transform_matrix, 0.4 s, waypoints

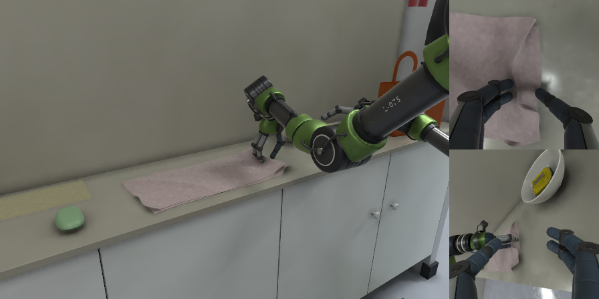R 638 -113 112, 74 52 -42, 0 -63 -78, 70, tips 0 -44 145, 12 43 147, -12 43 147. L 714 97 24, 14 5 -99, 0 -100 -5, 33, tips 0 26 146, 12 -24 146, -12 -25 147. Camera -109 766 436, 80 -49 -35, -53 -85 -1
right matrix: 0.669 -0.001 0.743 0.638 -0.577 -0.631 0.518 -0.113 0.469 -0.775 -0.423 0.112; gripper: 0.070; thumb: 0.000 -0.044 0.145; index: 0.012 0.043 0.147; middle: -0.012 0.043 0.147
left matrix: 0.990 0.000 0.140 0.714 -0.007 -0.998 0.054 0.097 0.140 -0.055 -0.989 0.024; gripper: 0.033; thumb: 0.000 0.026 0.146; index: 0.012 -0.024 0.146; middle: -0.012 -0.025 0.147

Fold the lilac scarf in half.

right matrix: 0.669 -0.001 0.743 0.638 -0.577 -0.632 0.518 -0.113 0.469 -0.775 -0.424 0.111
left matrix: 0.990 0.001 0.142 0.715 -0.007 -0.999 0.054 0.097 0.141 -0.055 -0.988 0.018; gripper: 0.029; thumb: 0.000 0.022 0.146; index: 0.012 -0.022 0.147; middle: -0.012 -0.021 0.147
